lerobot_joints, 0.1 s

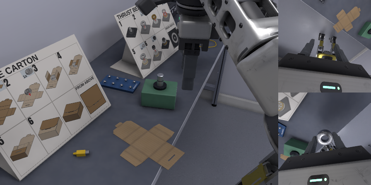R joints 101 93 -91 103 -89 100 -116, 337 -492 140, 0 0 -100, -81 -58 0, 51. L joints 128 31 -84 86 -56 116 -115, 380 135 388, 0 0 -100, 0 -100 0, 66. Torso joints 394. Base. Camera 418 593 658, 10 -81 -57, -99 -12 0
{"right_j1.pos": 101.4, "right_j2.pos": 93.1, "right_j3.pos": -91.3, "right_j4.pos": 102.9, "right_j5.pos": -88.5, "right_j6.pos": 99.8, "right_j7.pos": -115.6, "right_grip.pos": 47, "left_j1.pos": 128.0, "left_j2.pos": 31.1, "left_j3.pos": -83.9, "left_j4.pos": 86.4, "left_j5.pos": -56.3, "left_j6.pos": 115.6, "left_j7.pos": -115.0, "left_grip.pos": 60, "t1.pos": 394.4, "forward.pos": 0.0, "left.pos": 0.0, "turn_left.pos": 0.0}

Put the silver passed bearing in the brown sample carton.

{"right_j1.pos": 100.6, "right_j2.pos": 88.6, "right_j3.pos": -89.7, "right_j4.pos": 108.6, "right_j5.pos": -86.5, "right_j6.pos": 100.1, "right_j7.pos": -108.1, "right_grip.pos": 35, "left_j1.pos": 128.0, "left_j2.pos": 31.1, "left_j3.pos": -83.9, "left_j4.pos": 86.5, "left_j5.pos": -56.3, "left_j6.pos": 115.6, "left_j7.pos": -115.0, "left_grip.pos": 60, "t1.pos": 394.5, "forward.pos": 0.0, "left.pos": 0.0, "turn_left.pos": 0.0}
